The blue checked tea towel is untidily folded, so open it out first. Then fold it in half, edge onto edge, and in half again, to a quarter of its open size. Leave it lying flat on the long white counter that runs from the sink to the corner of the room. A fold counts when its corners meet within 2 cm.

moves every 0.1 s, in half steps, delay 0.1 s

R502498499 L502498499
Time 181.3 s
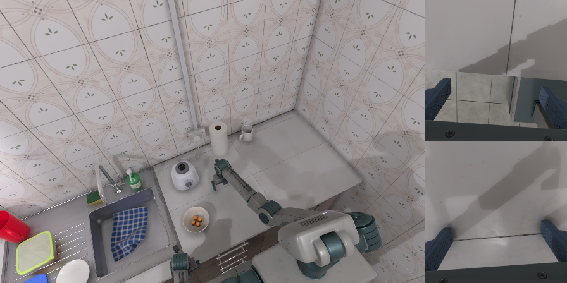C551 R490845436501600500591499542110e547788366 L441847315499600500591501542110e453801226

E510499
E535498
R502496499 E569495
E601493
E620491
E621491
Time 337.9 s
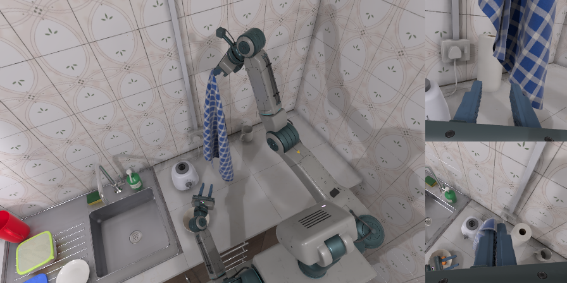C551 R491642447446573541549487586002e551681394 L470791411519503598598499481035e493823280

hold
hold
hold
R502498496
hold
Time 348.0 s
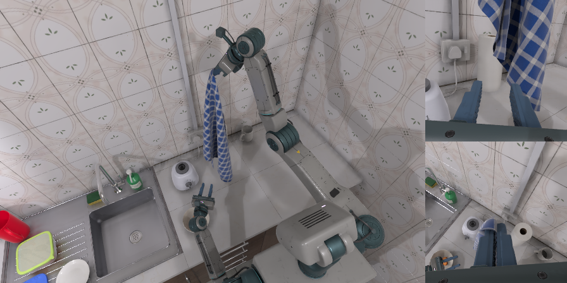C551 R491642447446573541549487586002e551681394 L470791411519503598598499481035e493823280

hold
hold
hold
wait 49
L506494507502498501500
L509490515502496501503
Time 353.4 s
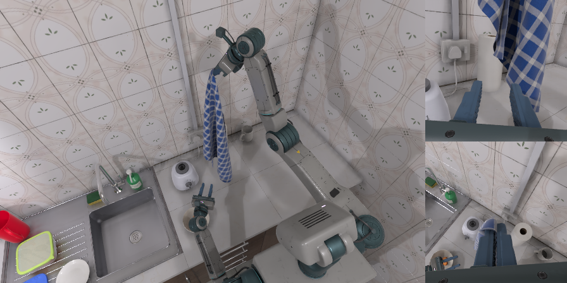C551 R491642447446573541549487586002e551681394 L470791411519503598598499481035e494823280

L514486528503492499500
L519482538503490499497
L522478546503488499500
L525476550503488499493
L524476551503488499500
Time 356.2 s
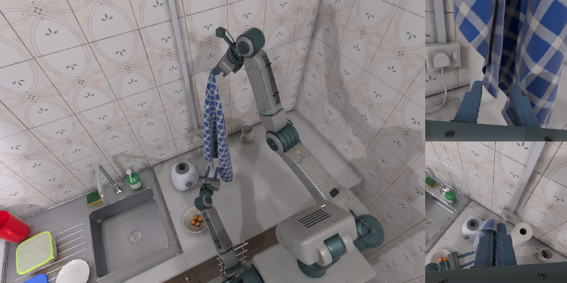C551 R491642447446573541549487586002e551681394 L479785434521513597598499478029e502817307

L502496536
L499496532
L499496523
hold
L501498503
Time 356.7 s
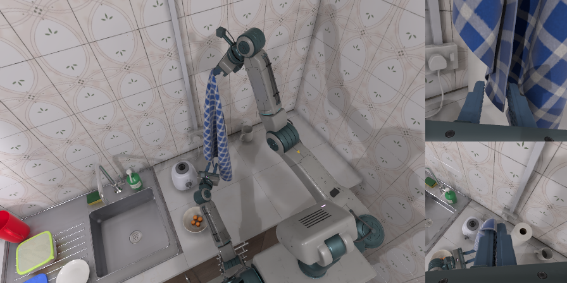C551 R491642447446573541549487586002e551681394 L478785440523514596597499477029e501815312

hold
hold
hold
L501498503502500501494
L500498504502500501472
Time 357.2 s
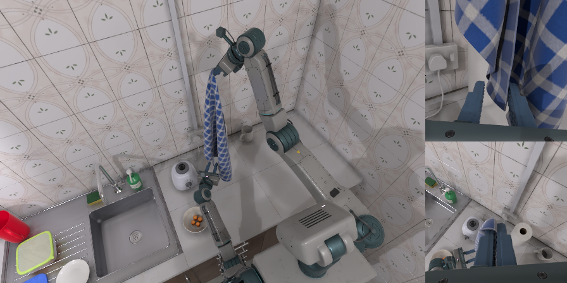C551 R491642447446573541549487586002e551681394 L478785440522513597597499477029e501815312

L499498506
L501498503500500500500
hold
hold
hold
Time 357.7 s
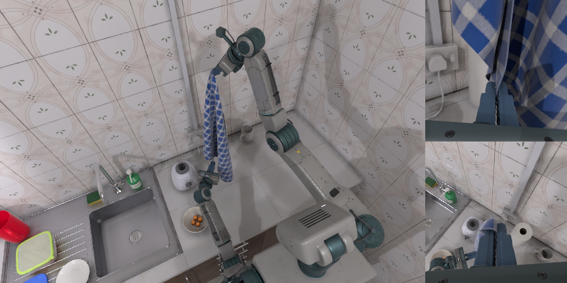C551 R491642447446573541549487586002e551681394 L478785441522513597597499477002e501814313

L501496498
hold
hold
hold
hold
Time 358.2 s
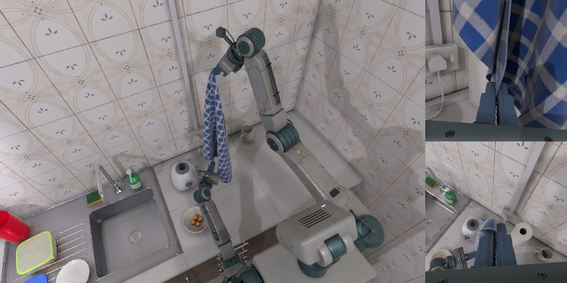C551 R491642447446573541549487586002e551681394 L478785441522513597597499477002e501814313

hold
L499496497
hold
hold
hold
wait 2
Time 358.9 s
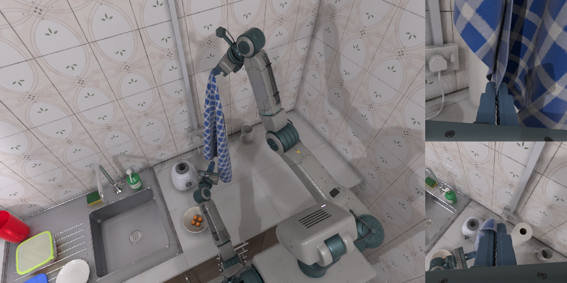C551 R491642447446573541549487586002e551681394 L478785441522513597597499477002e500814313

hold
hold
hold
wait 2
R514498504504498500500 L495490491500500504500
R528500512512494498500 L484480487500500511500
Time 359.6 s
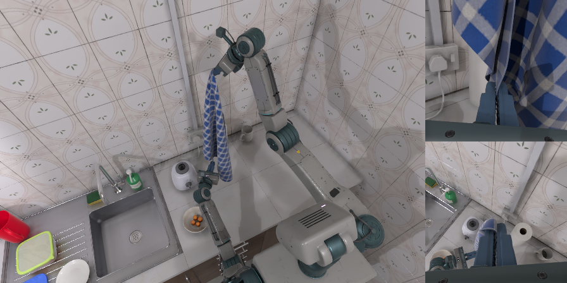C551 R491642447446573542548486586002e551681394 L478784441522514597597500477002e500814313

R546502524520490498500 L469466480498498519500
R561506535527486498500 L458456476500498526500
R572508539531484498500 L453448473499498528500
R579510540536482498500 L453442472500498530500
R581512539536482496500 L453438472499498532500
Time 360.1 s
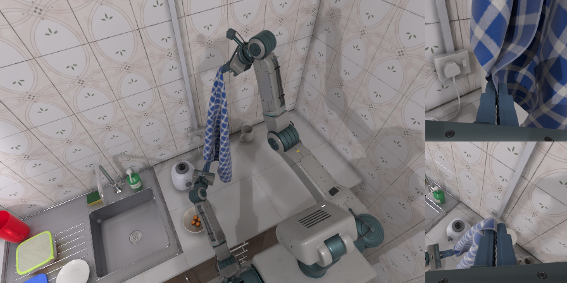C551 R503644455442565549539469587002e555690401 L469776436519518597596516478002e493814313

R583512535536482496500 L458436471499498532500
R583512535536482496500 L464438472499498532500
R582514533536482496500 L470438474499500532500
R582516533535482495500 L477438477499500532500
R582520533533484494500 L484438482499500532500
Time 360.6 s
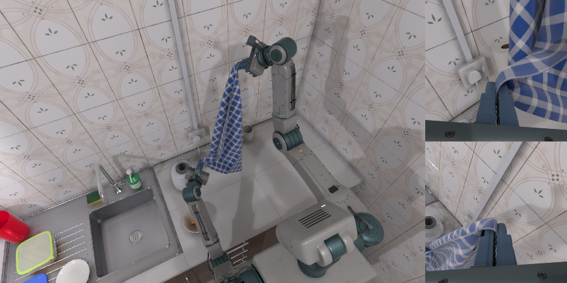C551 R517647461438555556529450582002e564703409 L463766432514522596592534479002e484812316

R581522530529486493500 L489436485497500533500
R581526528526490489500 L493434486496500535500
R581528528525492487500 L495430487496500535500
R581530528523494486500 L494430489496500535500
R581532528523494486500 L494428489496502535500
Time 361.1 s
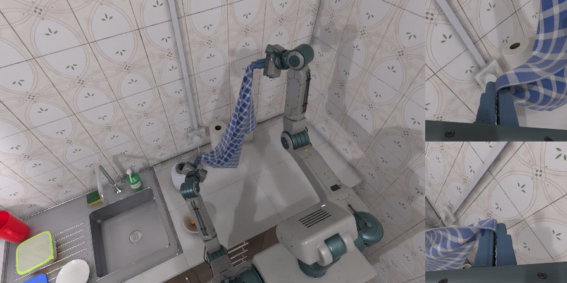C551 R534653469437548561519433572002e575713415 L461752430508528596580555477002e482807324

R582534526521494485500 L494428489494502534500
R583538524524492484500 L494428489494502534500
R583542524522492483500 L493428491494502534500
R583544524524492484500 L495428491496502535500
R581544524521494485500 L497428492495502537500
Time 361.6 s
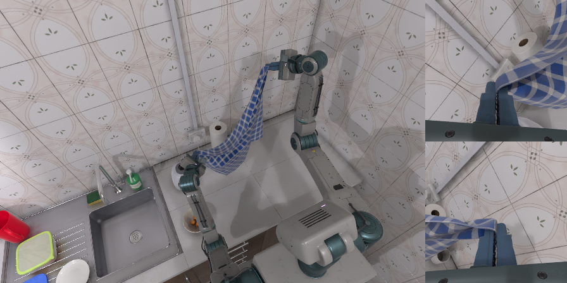C551 R548660474438545565509423563002e588722419 L460740428504532595567569474002e480799334

R579544523523494486500 L498428490495502537500
R578544522521494485500 L499428491494502534500
R576546521520494484500 L499430493495502533500
R573548522518496484500 L500432496496502531500
R573548522513498484500 L501434498494502530500
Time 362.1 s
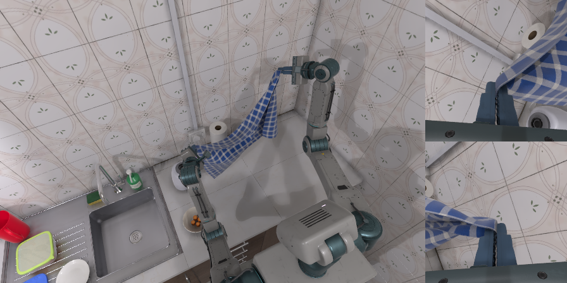C551 R563670479440541568499414551002e604733421 L460727428497536593549582470002e480789344

R570548523512500483500 L502436501495504528500
R571550522509502484500 L503436503494504525500
R569552521509502484500 L502436505494504525500
R568556520511502485500 L505434509494504525500
R569558521512502483500 L507434509495504526500
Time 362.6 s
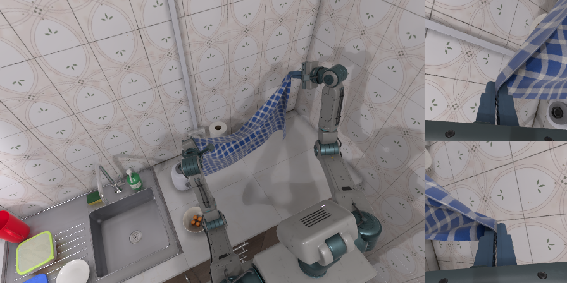C551 R578682485445543572489411545002e618741419 L461714429492540591531588464002e481778354

R568560520512502483500 L510434513495504526500
R568560520510502482500 L512434512495504526500
R563562520510502482500 L513434514495506526500
R561562520509502484500 L512438514495504526500
R551556517508500486500 L509446515494504524500
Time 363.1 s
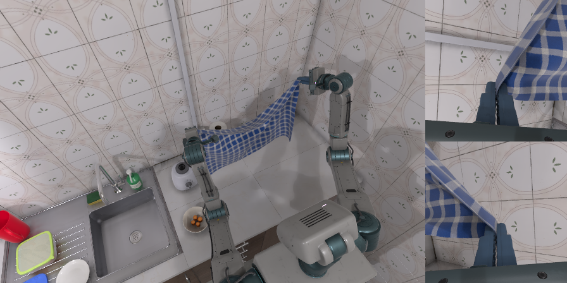C551 R590693490450543575481410539002e632750415 L463703432488541590516591461002e484766361

R541544511507500490500 L508458512497504518500
R525528506 L504470506497502512500
R511512500502500494500
hold
hold
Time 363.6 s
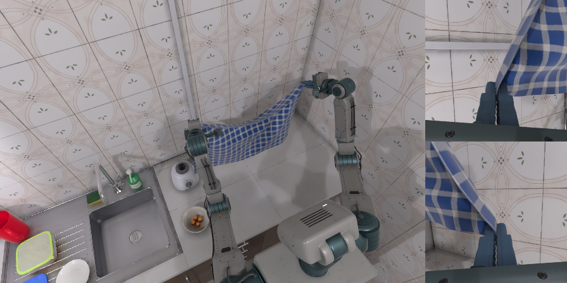C551 R596699492453544576476410537002e639754412 L464698434486542589508591458002e486760364

R498496495
hold
hold
hold
hold
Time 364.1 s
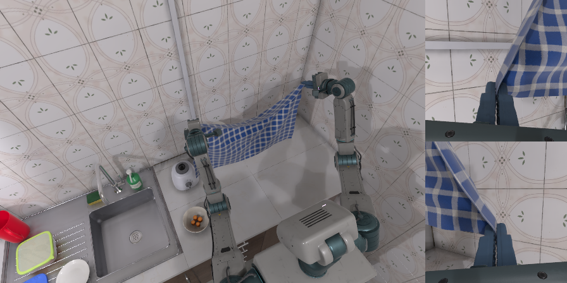C551 R596699492453544576476410537002e639754411 L464698434486542589508591458002e486760364

R495496496 L496498494
hold
hold
hold
hold
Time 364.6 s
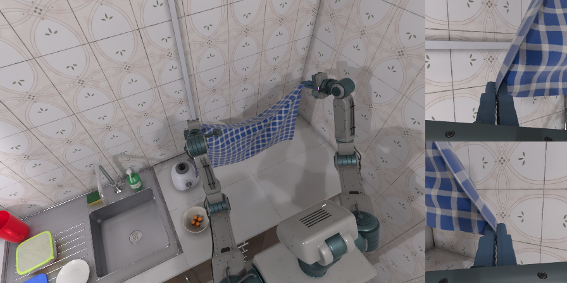C551 R595699492453544576476410537002e639754412 L464698434486542589508591458002e486761364

hold
hold
R498496495 E491497
E469492
E446486
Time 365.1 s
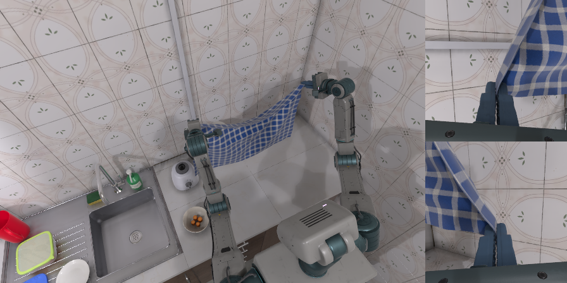C551 R595699492453544576476410537002e639754412 L464698434486542589508591458002e486761364

E435484
E447487
hold
hold
hold
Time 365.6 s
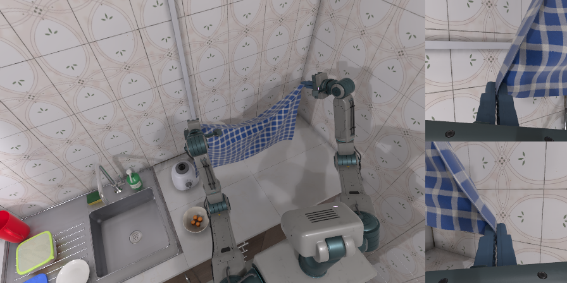C551 R595699492453544576476410537002e639754412 L464698434486542589508591458002e486761364

hold
hold
hold
hold
hold
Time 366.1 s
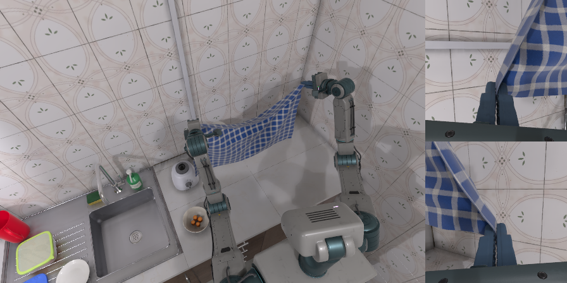C551 R595699492453544576476410537002e639754412 L464698434486542589508591458002e486761364

hold
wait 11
R503496506500502500500 L501498504500500498500
R508496519 L504498515
R516498536498506500500 L508500531501498494500
R520502549498506500500 L509504543501498492500
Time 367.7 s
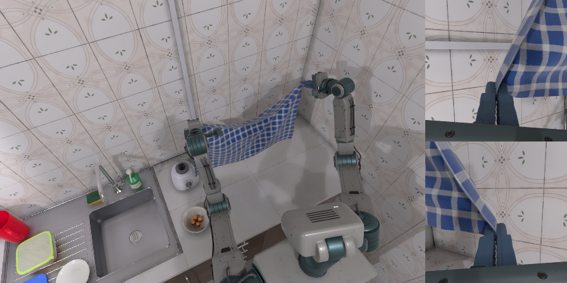C551 R596699494453544577476410537002e638753412 L465698436486543589509590458002e487760364

R523506555498508500500 L510508552499496490500
R523508557498508502500 L507510553499496490500
R521508557498508502500 L504510551501496490500
R515510554498508500500 L500512548501496490500
R510514552498508500500 L494514546501496492500
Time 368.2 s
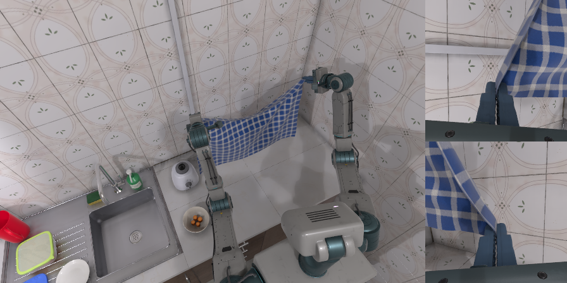C551 R600701505456545578479411540002e635750414 L466700446487544589515590458002e489758365

R504516549498508500500 L491516543499496492500
R500518544498508500500 L489520541
R497522542498506498500 L489524539499498496500
R495528540499506496500 L489530537498498498500
R493534539 L488536535498498500500
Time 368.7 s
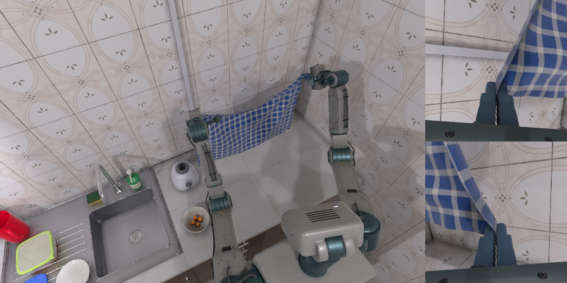C551 R601706516461547579480412543002e630749416 L464705456487545588520588458002e488758365

R493542537499504496500 L488542535498498500500
R491548537498504498500 L488546533498498500500
R492552535498504498500 L488550533498498500500
R492554533498504498500 L488552531498498500500
R493548525499504496500 L489548525498498502500
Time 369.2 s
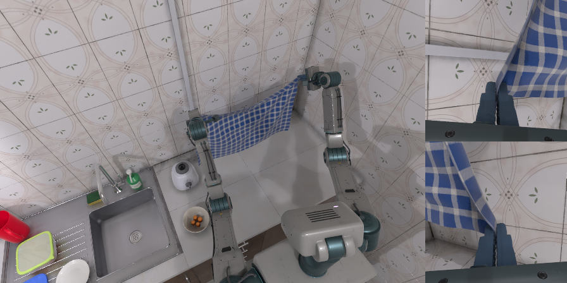C551 R599715523463549579480413544002e626751416 L462713463486546588521588457002e488761364

R494538519 L490540517498498502500
R495522509 L493524509
hold
R498500498 L498502498
hold
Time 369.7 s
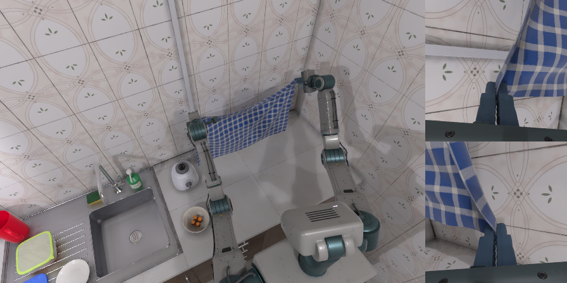C551 R598721527465550579479413545002e625752415 L461720466485547587521587456002e488763363

hold
hold
hold
hold
R497494496
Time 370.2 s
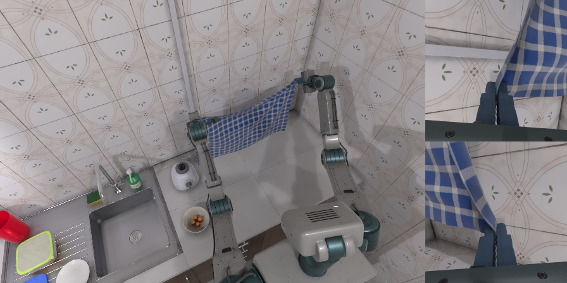C551 R598721527465550579479413545002e625752415 L461720466485547587521587456002e488763363

hold
hold
hold
E498509
E495527
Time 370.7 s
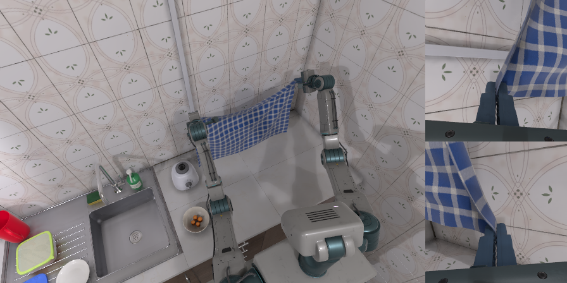C551 R598721527465550579479413545002e625752416 L461720466485547587521587456002e488763363

E492542
E492541
hold
hold
hold
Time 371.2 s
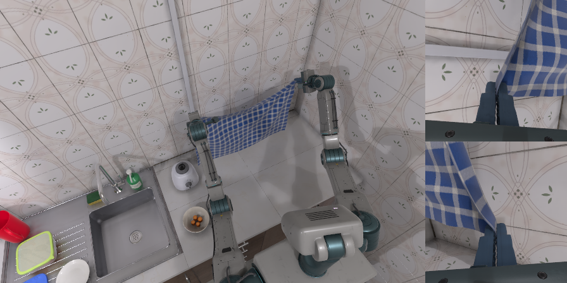C551 R598721527465550579479413545002e625752416 L461720466485547587521587456002e488763363

hold
hold
hold
hold
hold
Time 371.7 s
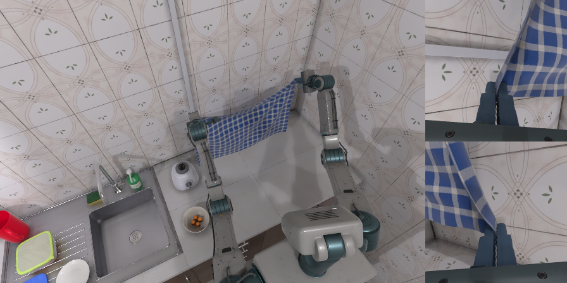C551 R598721527465550579479413545002e625752416 L461720466485547587521587456002e488763363

hold
hold
hold
hold
hold
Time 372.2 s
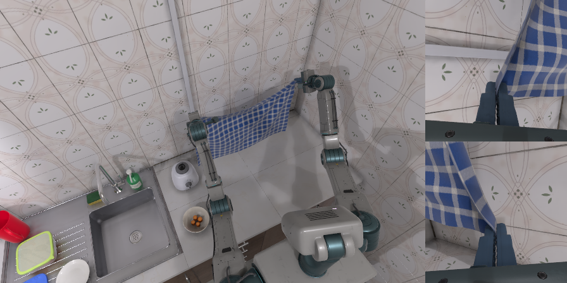C551 R598721527465550579479413545002e625752416 L461720466485547587521587456002e488763363

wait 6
R500510496498500500500 L498512496498500498500
R502528496 L499528494496502496500
R507552495494500497500 L501554490495506493500
R509570491492500495500 L501572486495508491500
R509578485490500495500 L504582482493510489500
R510578479490500495500 L506582476493510489500
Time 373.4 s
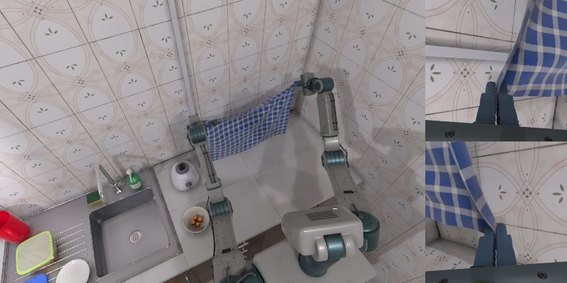C551 R599731527466553578478415548002e627757413 L461730465490550586523585453002e488769360

R513574471490500495500 L509576469493512487500
R516570461490500495500 L514572459495512488500
R523566450490500497500 L518566451495514488500
R526562438490500497500 L521560444495514488500
R528560432490500497500 L526558436495514488500
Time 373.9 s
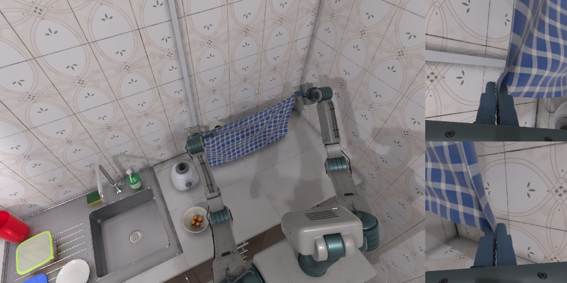C551 R603745520468559574476419554002e634766408 L464744458501554584525581448002e488780354

R530558430492498495500 L528560430495514488500
R528558430492498495500 L529562428495514486500
R528560430492500495500 L528562430495514486500
R526560432492500497500 L526562434495512488500
R524562434492500497500 L526562436495510490500
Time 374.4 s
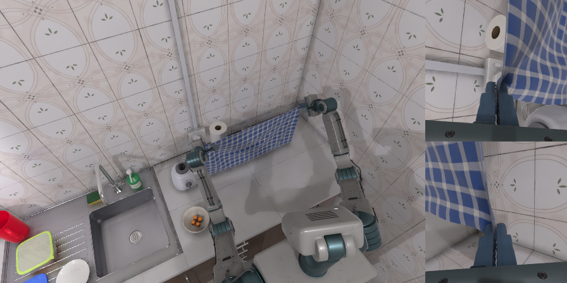C551 R609758507469563571474423558002e647774398 L470757446513556582528578443002e490791344

R524564438492500497500 L524562438497508492500
R524564440492500497500 L526562438497506492500
R522564440492500497500 L526562436497506492500
R522562440 L526562436495506491500
R520562438494498497500 L526562436495506491500
